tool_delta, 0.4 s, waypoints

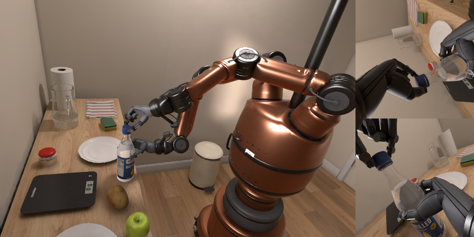R -126 526 678, -65 13 -75, -76 0 65, 57, tips 13 5 104, 18 75 105, 4 75 105, -11 75 102. L -126 418 683, -60 64 -47, 62 0 -79, 16, tips 13 -17 104, 13 -54 105, 5 -37 56, -8 -34 51. Camera 650, 6 46 88, 99 -13 0

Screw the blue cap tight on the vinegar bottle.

R500500500500500500485t503542489i499475497m500486498r501494500 L500503500532500526485t503463485i506535480m500500497r500500498
